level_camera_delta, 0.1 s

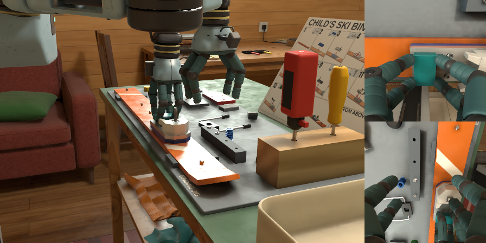R 62 186 787, 0 100 0, -92 0 -38, 69, tips 19 -43 131, 19 42 131, -19 42 131, -19 -42 131. L -42 263 896, -5 100 0, 33 2 -94, 23, tips 19 19 129, 19 -20 130, -19 -20 130, -19 19 130. Base. Camera 1140, 0 30 95, 100 0 0

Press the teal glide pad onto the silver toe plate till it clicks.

R500500500500500500501t500500500i500500500m500500500r500500500 L500502500500500500485t500474487i500542472m500542472r500460473 B500500500
